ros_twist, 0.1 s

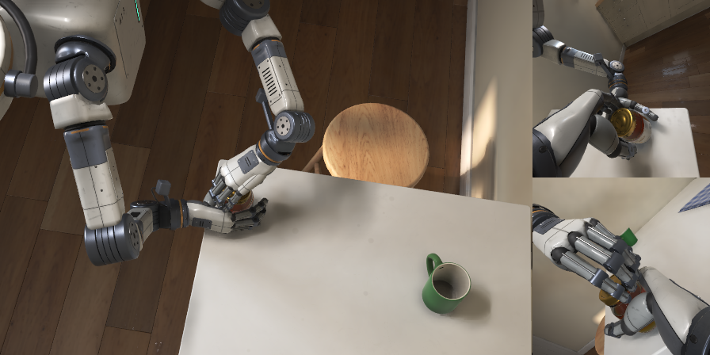R 348 -146 50, 55 81 -19, 83 -56 0, 79, tips 15 -3 124, 22 92 125, 4 91 125, -12 92 122, -27 103 103. L 334 -162 98, 0 0 -100, 84 54 0, 75, tips 15 -2 124, 21 -92 125, 4 -92 125, -12 -93 122, -27 -94 107. Camera 454 -872 1528, -4 46 -89, 99 15 3

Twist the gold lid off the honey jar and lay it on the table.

right_twist: {linear: {x: -0.016, y: -0.031, z: -0.006}, angular: {x: 0.00, y: 0.00, z: 0.00}}
right_gripper: {position: 0.066}
right_thumb: {thumb_x: 0.000, thumb_y: -0.019, thumb_z: -0.009}
right_index: {index_x: 0.000, index_y: 0.000, index_z: 0.000}
right_middle: {middle_x: 0.000, middle_y: 0.000, middle_z: 0.000}
right_ring: {ring_x: 0.000, ring_y: 0.000, ring_z: 0.000}
right_little: {little_x: -0.005, little_y: 0.041, little_z: -0.021}
left_twist: {linear: {x: -0.014, y: -0.019, z: 0.001}, angular: {x: 0.00, y: 0.00, z: 0.00}}
left_gripper: {position: 0.075}
left_thumb: {thumb_x: 0.000, thumb_y: 0.000, thumb_z: 0.000}
left_index: {index_x: 0.000, index_y: 0.000, index_z: 0.000}
left_middle: {middle_x: 0.000, middle_y: 0.000, middle_z: 0.000}
left_ring: {ring_x: 0.000, ring_y: 0.000, ring_z: 0.000}
left_little: {little_x: 0.000, little_y: 0.000, little_z: 0.000}
